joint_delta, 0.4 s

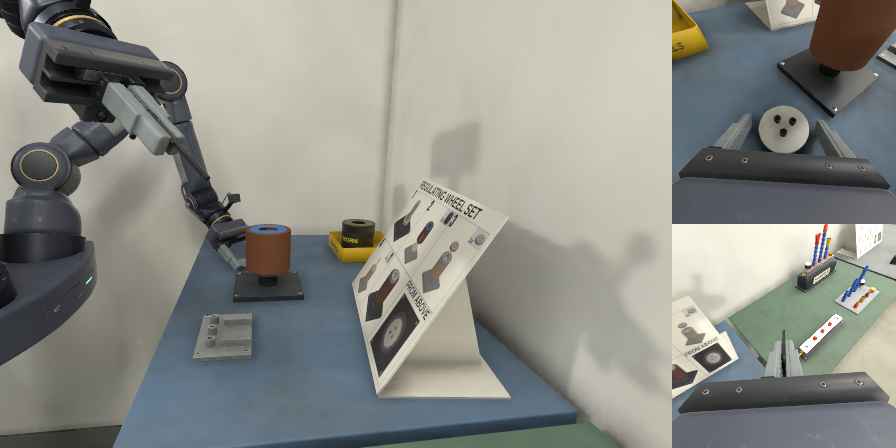R joints 57 -16 40 113 -54 29 -125, 439 -433 349, 62 -51 -59, -63 -77 0, 4. L joints 10 44 -23 114 100 45 18, 503 229 19, 59 -52 -62, -67 -74 -1, 92. Torso joints 511. Base. Camera 520 -819 363, 19 96 -23, 98 -19 4

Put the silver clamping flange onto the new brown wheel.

R500500500500500500500496 L500499500500498499503460
